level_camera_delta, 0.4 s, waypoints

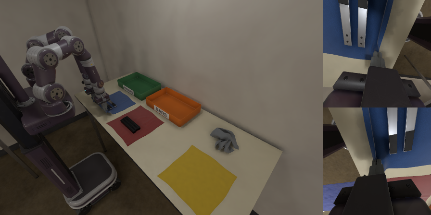R -445 717 896, -2 100 -1, 72 2 69, 2. L -562 710 1019, -2 100 -1, -73 -2 -69, 1. Base. Camera 760, -2 62 78, 100 3 0

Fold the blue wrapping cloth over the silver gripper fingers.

R516488515495500505498 L518477515494500505499 B500500500
